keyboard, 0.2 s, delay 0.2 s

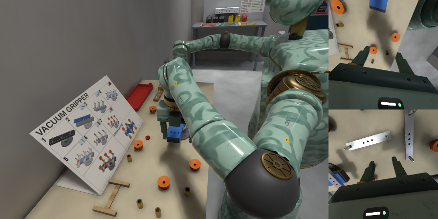R 65 459 943, -1 100 0, 26 0 96, 48. L 17 384 416, 0 100 1, 97 0 -25, 74. Base. Camera 566, -4 55 83, 100 7 0

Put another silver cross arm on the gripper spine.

R> d2 f8 w40
